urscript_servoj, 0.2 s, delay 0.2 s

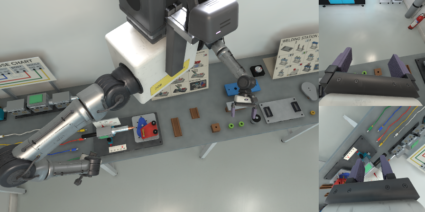R joints 23 92 -100 124 56 -54 -76, 18 -474 281, -50 -6 -86, -72 -51 46, 42. L joints -22 34 1 118 67 -46 132, 372 277 320, 59 -58 -56, -73 -69 -6, 94. Torso joints 716. Base. Camera 432 -347 1411, -33 27 -91, 65 76 -1
servoj([0.3930, 1.6073, -1.7500, 2.1675, 0.9800, -0.9417, -1.3292]) # right
rq_move(141) # right
servoj([-0.3913, 0.5904, 0.0148, 2.0569, 1.1649, -0.7963, 2.2992]) # left
rq_move(0) # left
set_torso([0.716])
set_base([0.000, 0.000, 0.0000])

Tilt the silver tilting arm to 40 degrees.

servoj([0.3422, 1.5393, -1.7661, 1.9891, 1.3999, -0.9100, -1.1004]) # right
set_base([0.000, 0.000, -0.0001])
